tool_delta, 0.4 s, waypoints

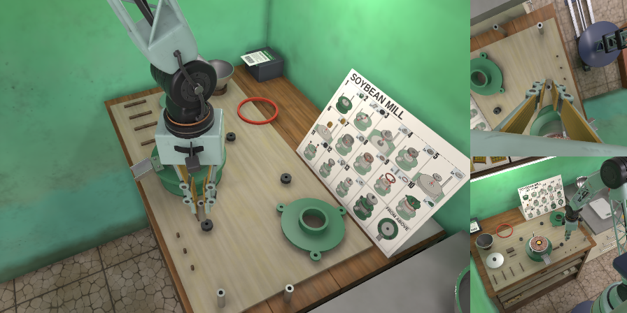R -77 675 510, 2 100 -1, -100 2 3, 17. Base. Camera 835, 0 72 70, 100 0 0

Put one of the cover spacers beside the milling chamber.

R378561401498499506490 B500500500
